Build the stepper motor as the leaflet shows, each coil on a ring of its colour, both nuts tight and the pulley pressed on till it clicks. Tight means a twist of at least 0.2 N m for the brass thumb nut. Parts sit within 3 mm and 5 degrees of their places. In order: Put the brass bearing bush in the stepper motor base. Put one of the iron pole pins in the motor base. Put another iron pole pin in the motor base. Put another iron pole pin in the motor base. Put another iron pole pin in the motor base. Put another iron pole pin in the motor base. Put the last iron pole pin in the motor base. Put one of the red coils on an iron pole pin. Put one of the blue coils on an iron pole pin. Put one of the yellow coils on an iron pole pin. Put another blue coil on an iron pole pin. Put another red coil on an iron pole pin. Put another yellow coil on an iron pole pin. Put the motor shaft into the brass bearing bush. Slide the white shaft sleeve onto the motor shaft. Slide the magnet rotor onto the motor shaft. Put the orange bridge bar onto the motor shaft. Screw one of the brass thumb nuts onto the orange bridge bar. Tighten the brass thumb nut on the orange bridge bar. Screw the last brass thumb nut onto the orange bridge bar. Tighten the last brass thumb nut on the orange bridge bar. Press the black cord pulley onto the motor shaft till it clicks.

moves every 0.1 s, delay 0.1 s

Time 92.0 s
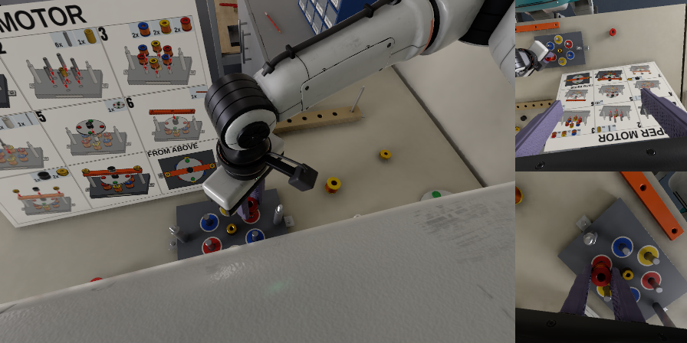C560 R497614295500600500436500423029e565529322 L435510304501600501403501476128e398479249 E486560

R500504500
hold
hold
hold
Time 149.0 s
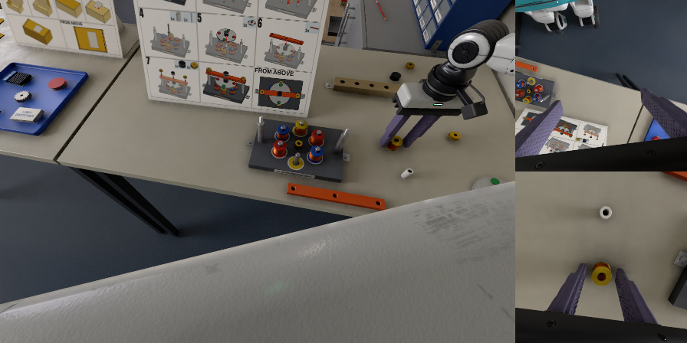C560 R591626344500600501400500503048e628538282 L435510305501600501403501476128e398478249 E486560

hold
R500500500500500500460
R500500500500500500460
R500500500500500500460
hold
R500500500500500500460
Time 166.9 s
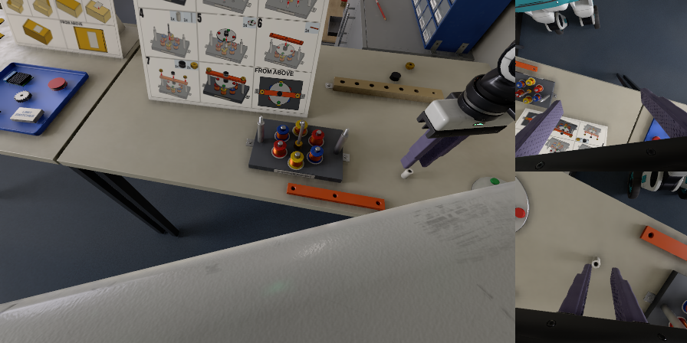C560 R590615322499600501400499491032e635533263 L435510305501600501403501476128e398479249 E486560

hold
R500500500
hold
hold
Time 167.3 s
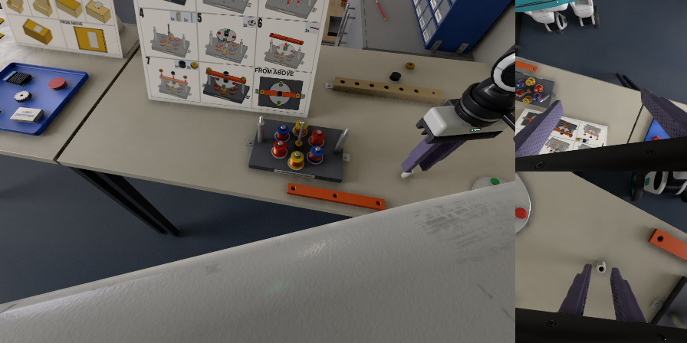C560 R592619322500600500401500490032e635533263 L435510305501600501403501476128e398479249 E486560

hold
hold
R499499501
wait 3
R500512500
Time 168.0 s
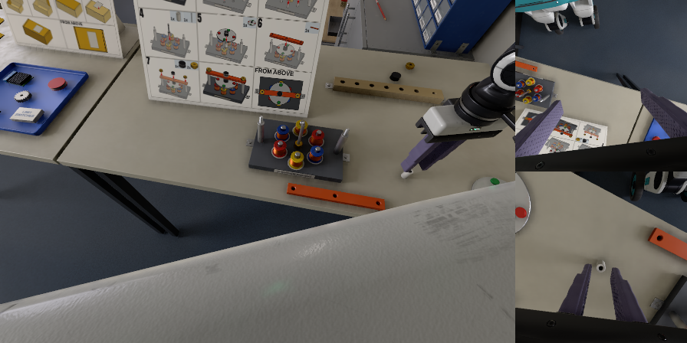C560 R592618322500600500400500490032e635533264 L435510305501600501403501476128e398478249 E486560

R500523500
R500521500
R500514500
hold
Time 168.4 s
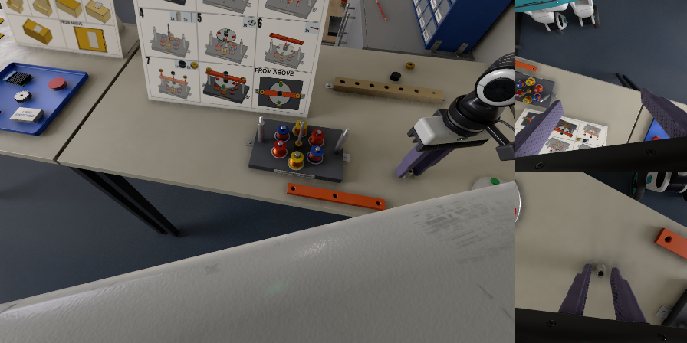C560 R592626322500600500401500490032e635534265 L435510305501600501403501476128e398478248 E486560

R500502499
hold
R500500500500500500468
hold
hold
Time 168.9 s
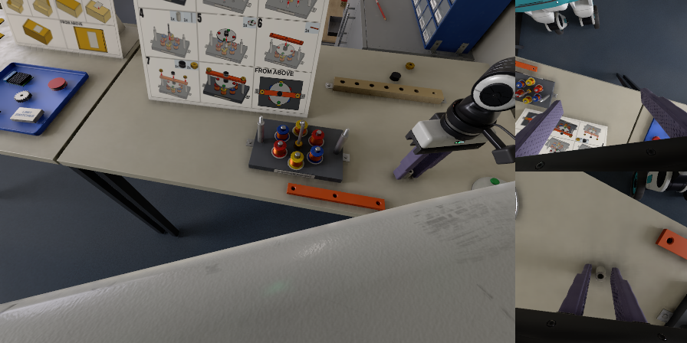C560 R592627322500600500401500490032e635534266 L435510305501600501403501476128e398478249 E486560

hold
hold
hold
R496496499
R489488497
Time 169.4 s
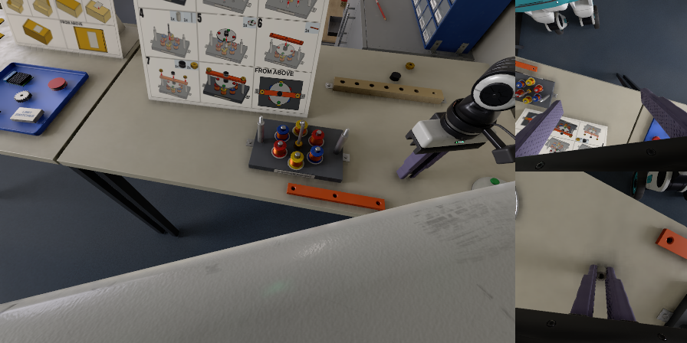C560 R592627322500600500401500490015e635534266 L435510305501600501403501476128e398479249 E486560

R477482495
R463480492
R454480490
R450481490e488503530
